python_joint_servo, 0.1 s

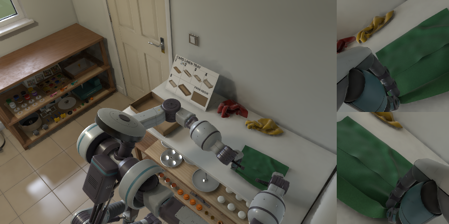R joints 118 91 -90 101 90 -47 -3, 669 -604 836, -1 0 -100, 98 21 -1, 0, tips 21 53 151, 30 70 153, 6 69 152. L joints 124 -12 -92 87 56 -98 106, 631 -370 859, -3 -1 -100, -99 -16 3, 0, tips 22 -52 151, 30 -69 154, 6 -66 153. Torso joints 306. Base. Camera -260 -816 2293, 47 53 -71, 71 -70 -6
right.servo_j([2.060, 1.584, -1.562, 1.760, 1.577, -0.823, -0.045])
right.gripper.move(0.000)
right.move_thumb(0.021, 0.053, 0.151)
right.move_index(0.030, 0.070, 0.153)
right.move_middle(0.006, 0.069, 0.152)
left.servo_j([2.162, -0.211, -1.611, 1.517, 0.970, -1.718, 1.856])
left.gripper.move(0.000)
left.move_thumb(0.022, -0.052, 0.151)
left.move_index(0.030, -0.069, 0.154)
left.move_middle(0.006, -0.066, 0.153)
torso.move(0.306)
base.move(0.000, 0.000, 0.000)

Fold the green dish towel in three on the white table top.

right.servo_j([2.071, 1.558, -1.541, 1.738, 1.580, -0.874, -0.039])
right.move_thumb(0.023, 0.060, 0.148)
right.move_index(0.029, 0.063, 0.151)
left.move_thumb(0.023, -0.063, 0.147)
left.move_index(0.030, -0.060, 0.151)
left.move_middle(0.006, -0.064, 0.152)
